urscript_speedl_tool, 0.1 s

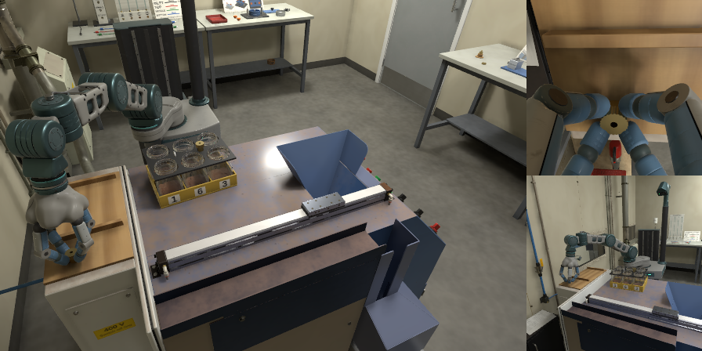R -409 588 477, -1 98 -19, 92 -7 -38, 19, tips 0 -19 157, 19 0 157, 0 19 157, -19 0 157. Base. Camera 696, 1 62 79, 100 -1 0

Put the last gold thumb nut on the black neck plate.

speedl(in_tool([0.052, 0.004, -0.096, -0.02, 0.01, -0.13]), a=5)
rq_move(248)
set_thumb([0.000, 0.000, 0.000])
set_index([0.000, 0.000, 0.000])
set_middle([0.000, 0.000, 0.000])
set_ring([0.000, 0.000, 0.000])
set_base([0.000, 0.000, 0.00])
